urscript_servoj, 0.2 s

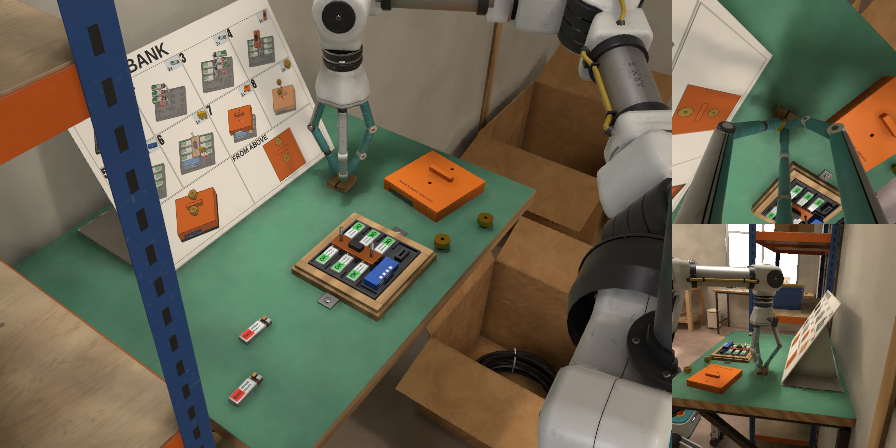R joints 129 62 -115 89 -78 90 23, 581 -360 880, 0 0 -100, -100 -2 0, 2, tips 0 -10 199, 6 4 198, -5 4 198. Torso joints 202. Camera 94 429 1582, 40 -63 -66, -85 -53 -1
servoj([2.2451, 1.0879, -2.0097, 1.5502, -1.3625, 1.5694, 0.3967])
rq_move(252)
set_thumb([0.000, -0.010, 0.199])
set_index([0.006, 0.004, 0.198])
set_middle([-0.005, 0.004, 0.198])
set_torso([0.202])

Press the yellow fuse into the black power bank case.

servoj([2.2522, 1.0850, -2.0045, 1.5438, -1.3585, 1.5818, 0.3940])
rq_move(255)
set_thumb([0.000, 0.002, 0.195])
set_index([0.000, -0.005, 0.194])
set_middle([0.002, -0.006, 0.193])
